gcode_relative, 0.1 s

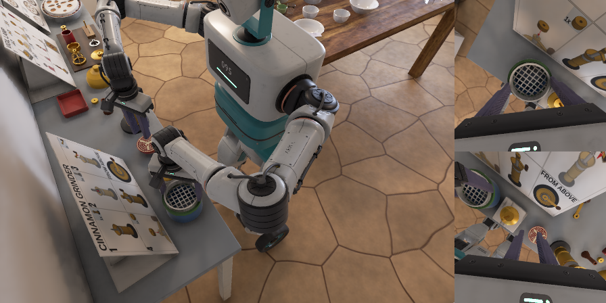R 400 -120 169, 0 0 -100, 50 -87 0, 34. L 382 102 87, 0 0 -100, 71 -71 0, 105. Base. Camera 501 545 896, -32 -50 -81, -84 54 0

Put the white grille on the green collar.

T2 G91 G1 X0.0 Y0.0 Z0.0 A0.0 B0.0 C0.0 S120.4
